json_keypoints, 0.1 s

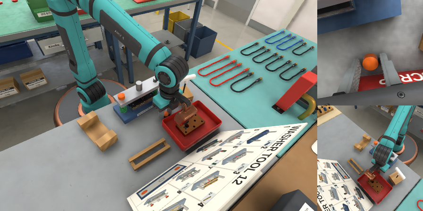R 571 205 15, 0 0 -100, -15 99 0, 35. Camera 892 -63 575, -51 37 -77, 52 85 6
{"arm": {"points": [571.2, 205.0, 134.6, 575.2, 177.5, 14.7, 567.2, 231.6, 14.5]}}

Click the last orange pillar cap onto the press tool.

{"arm": {"points": [571.2, 205.0, 134.5, 572.6, 194.7, 14.6, 569.7, 214.5, 14.5]}}
